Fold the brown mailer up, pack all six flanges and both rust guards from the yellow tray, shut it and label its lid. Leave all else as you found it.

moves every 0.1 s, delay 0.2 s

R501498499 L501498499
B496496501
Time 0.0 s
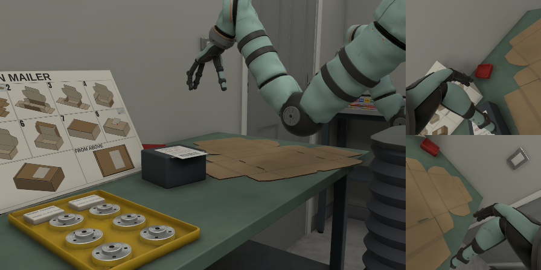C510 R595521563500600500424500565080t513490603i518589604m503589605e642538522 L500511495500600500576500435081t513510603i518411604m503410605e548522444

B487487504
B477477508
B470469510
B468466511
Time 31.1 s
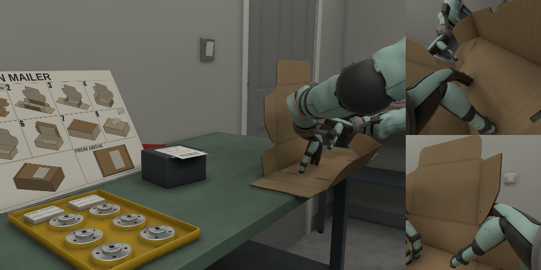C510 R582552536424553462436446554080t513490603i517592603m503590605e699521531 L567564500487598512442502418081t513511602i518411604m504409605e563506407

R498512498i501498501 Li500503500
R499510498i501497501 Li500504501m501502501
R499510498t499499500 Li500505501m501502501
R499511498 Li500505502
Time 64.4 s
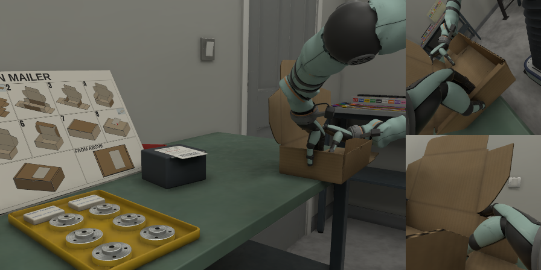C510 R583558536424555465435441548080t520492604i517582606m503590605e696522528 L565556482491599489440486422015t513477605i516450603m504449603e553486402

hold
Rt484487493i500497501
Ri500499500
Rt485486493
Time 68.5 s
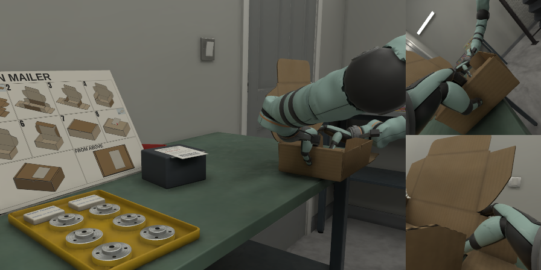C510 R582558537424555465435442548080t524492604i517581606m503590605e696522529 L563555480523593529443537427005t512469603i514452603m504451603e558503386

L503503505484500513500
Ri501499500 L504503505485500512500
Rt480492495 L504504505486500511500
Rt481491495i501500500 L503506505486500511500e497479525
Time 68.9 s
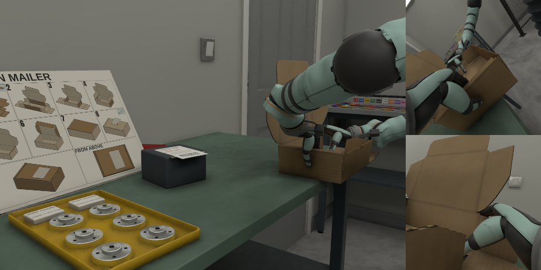C510 R582558536425555464435442548080t523491604i517581606m503590605e696522529 L563557480508599510439513422004t513470603i515454602m504453602e554493393

Rt482490495i501499500 L502508504486500510500t502474488i501513494m500501500
Rt483489495 L502509504488500509500
Rt484489494 L502510503490500507500
Rt483488494 L502511501492500506500t503470486i497507497
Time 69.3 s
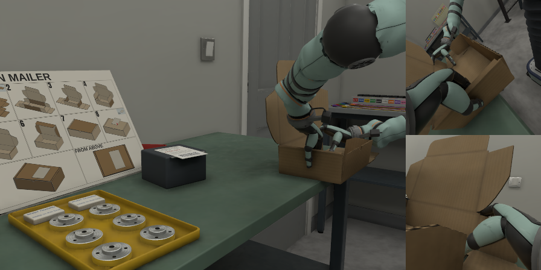C510 R582558536424555465435442548080t523492604i518581606m503590605e696522528 L563558481494600492439490421004t513472603i517456601m504455601e553486400

Rt483488494 L501511500
Rt485487494 L500509500498501501500
Rt486488494i500499500 Lt504469485i498507497
Li499508496
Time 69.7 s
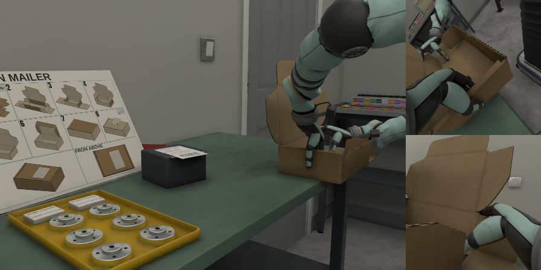C510 R582558536424555465435441548080t524492604i518580606m503590605e695522528 L564558481485597482441477423005t513474604i519458601m504455601e554483406

Lt503477491i499506497
Lt501492498i500502499
Ri500499501 L499506500501500499500t500501500i500499500m500499500
Rt485488494i500498501 L499498500504500496500t500501500m500498500
L498487499508500493500t500501500i500497501m500497500
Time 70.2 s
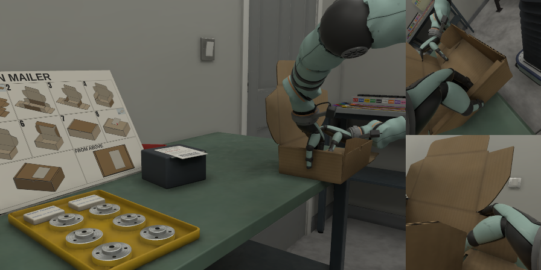C510 R582558536424555465435441548080t525492604i518580606m503590605e696522528 L564559481485597481441476423006t513475604i518458601m504455601e554484406

L497478498510500492500t500500499m500497500
L499472498510500492500t500504499i501493501m500493501
Rt484488495i500499500 L503471502508499493500t500510500i501484503m500486503
L507473509506498495500t500517500i500477504m500483504
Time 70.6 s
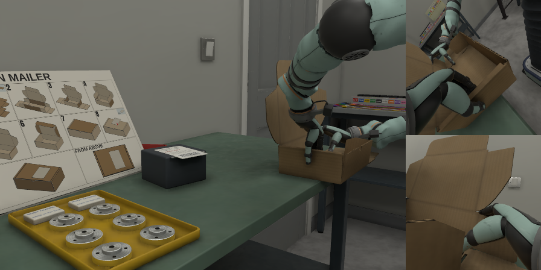C510 R582559537424555465435441548080t526491603i518579606m503590605e696522528 L564552482494600493439491421012t513478604i518455602m504452601e552483398

L514482521503496497500t500521500i499475503m500482503
Rt484488494 L521493531501494498500t500518500i499479501m500480501e504496525
L520508529501495499500t500516500i500480499m500478500e506503527
L515521521t500512499i500486499m500481500
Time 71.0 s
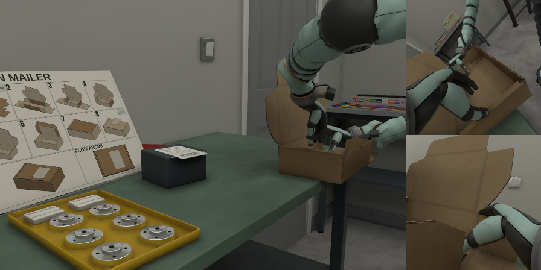C510 R582559537424555465435441548080t526491603i517579606m503590605e696522528 L568543487500600501442501419046t513492604i518433606m504435605e552481399

Rt483487494 L508532510501499500500i500491499
Ri499500500 L502538502i500496499
Ri500501500 L499535498
L499528498
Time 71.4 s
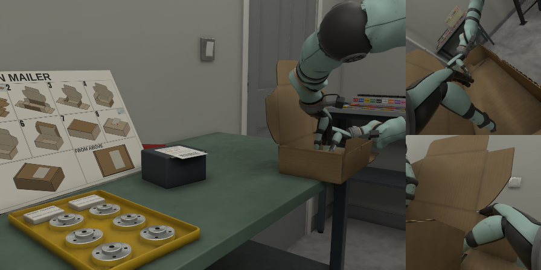C510 R582559537424555465435441548080t526491603i518579606m503590605e696522528 L575553496501600501446502416081t513510603i518412605m504411606e556489409

L499520498
Ri500501500 L499514499
L499509499
L499510499
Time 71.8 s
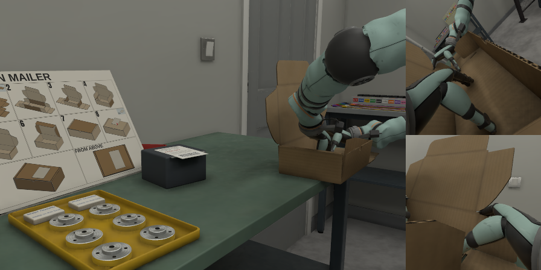C510 R582559537424555465435441548080t526491603i517581606m503590605e696522528 L575564496501600502446502416081t513511603i518413605m504411605e558495409

L499510499
Ri501499500 L499510499m499499501
Lt501498501m499498501
Ri502500500
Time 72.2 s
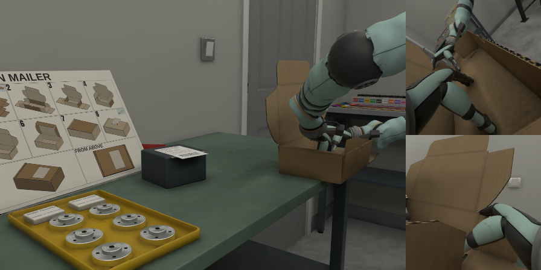C510 R582558536424555465435441548080t525492604i517582606m503590605e695522528 L575564496501600504446504416081t512512603i518413605m504412605e559496409

Lt501497501
R497508497 Lm499497501
R497505497t485486493 Lt501497501
R498499498t485486493 Lt501496501
R499492500i501500500 Lm499496501
R503486506 Lt502496502m498496502
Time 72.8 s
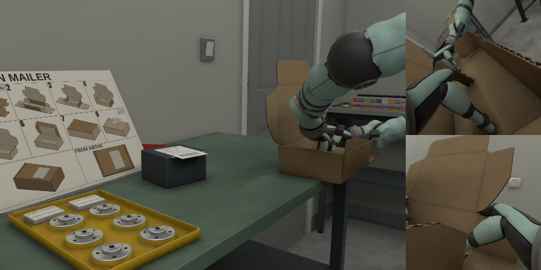C510 R582558536424555466436441548080t523491603i517582606m503590605e696523528 L575564497501600504446504416081t513512603i518413605m504412604e559496409

R509485514t491493496
R514485522t498504502
R517486529t502509505 Lt501497501m497496501
R519490533t503509505i500504499
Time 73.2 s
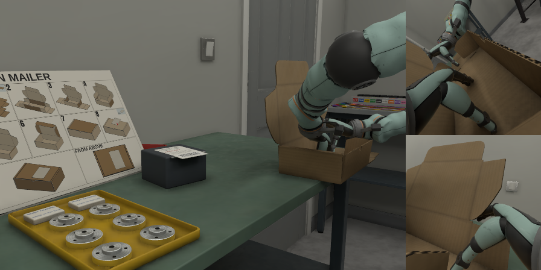C510 R585552542423555467436439547080t509480598i518582606m503590605e700519532 L575564496502600504445504416081t513510603i518412605m505411606e558496409

R521494536t503506503i499507498 Lt501497501
R520498538 Lm497496500
R518501537 Lm496496500
R512501528i500502500
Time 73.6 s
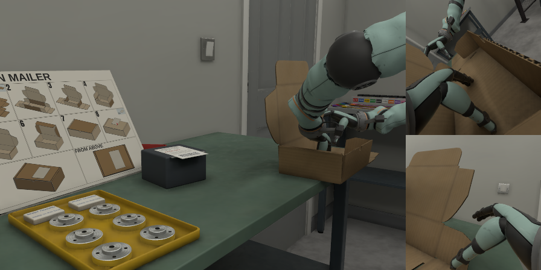C510 R593549555423555468437439547080t512489603i518586605m503590605e704512537 L575564496502600504445504416081t513510603i518412605m504411606e558496409

R506501517 Lt502497500
R503501508 Lt501496500
hold
Lt503496502m496495500
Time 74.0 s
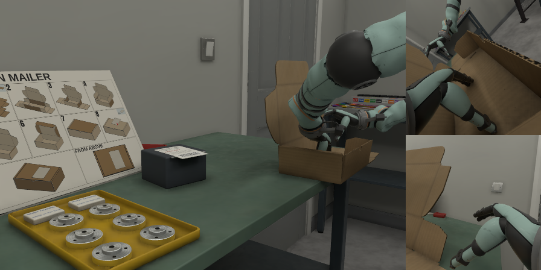C510 R598549565423555467437439547080t513489603i518590604m503590605e703507540 L575564496502600504445504416081t513512602i518412605m504411606e558496409

Lt503495502m496496500
Lt502495502
Lt501495501
R499500501
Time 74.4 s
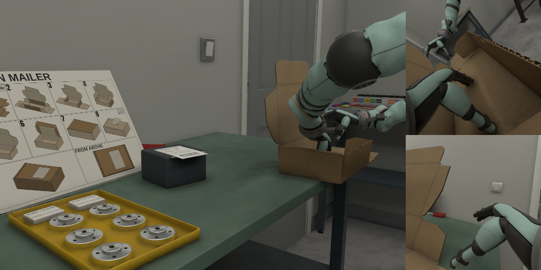C510 R598549565423555468437439547080t513489603i518589604m503590605e703508540 L575564496501600504445504416081t513511603i518412605m503410605e558496409

R499501502
R499501502
hold
hold
Lt501495501m497498500
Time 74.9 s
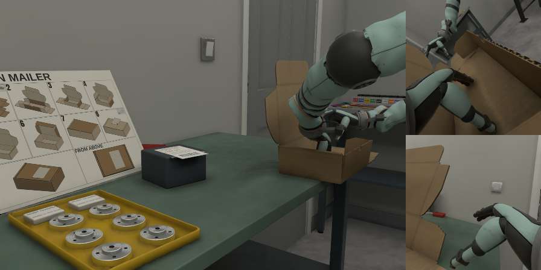C510 R598549566423555468437439547080t513489603i518589604m503590605e702508540 L575564496501600503445503416081t513511603i518412605m503409605e558495409

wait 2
R497500503498500496500t500509501i500493501m500496500 Lm497499501
R494499506495501491500t500510501i500492501m500495500 Lt501494501
R489495508491501483500t500509501i500493501
R484492510488501476500t500507500i500495500m500495500
R482491514487502472500t500507500i500495500m500495500 Lt501493501
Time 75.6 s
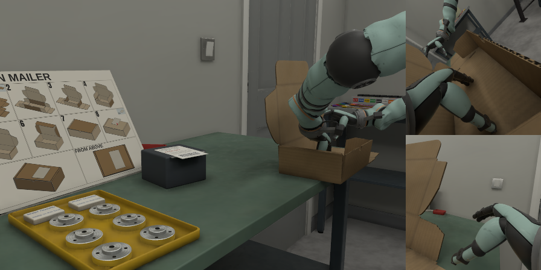C510 R597549567426558466433444550077t513496604i518583605m503587605e701505542 L575564496501600503445503416081t513511603i518412605m503409604e558495409

R483491515487503472500t500506500i500495500m500495500 Lm498500502
R487494512490503477500t500507500i500495500m500495500 Lm498501502
R491500507494502484500t500507500i500495500m500495500 Lt501493501
R496506501497501492500t500506500i500495500m500495500 Lt500494501
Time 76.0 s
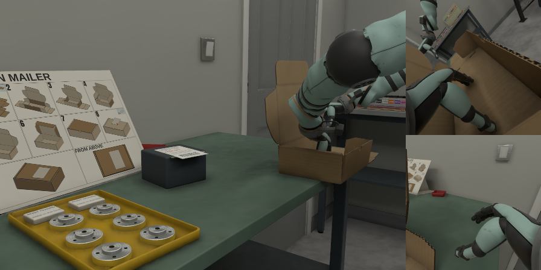C510 R590547571451574454421483558063t513504604i518577605m504581605e684482547 L575564496501600503445503416081t513510603i518412605m503408605e558495409

R499510498t500505500i500495500m500495500 Lt500495500m497502502
R500512497500500499500t500505500i500495500m500495500 Lt500496500m497503502
R500511496i500495500m500495500
R500508496t500503500i500495500m500495500
